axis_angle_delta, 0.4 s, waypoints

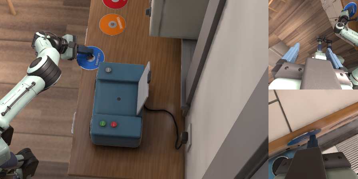R 536 -9 741, 73 -41 -55, 62 73 29, 0. L 300 267 1112, 0 0 -100, 0 -100 0, 94. Camera -53 -866 2348, 34 33 -88, 75 -66 4

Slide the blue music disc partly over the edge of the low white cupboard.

right position: -0.9 0.7 1.5; rotation: 0.60 -0.68 -0.41 3.4
left position: 0.0 0.0 0.0
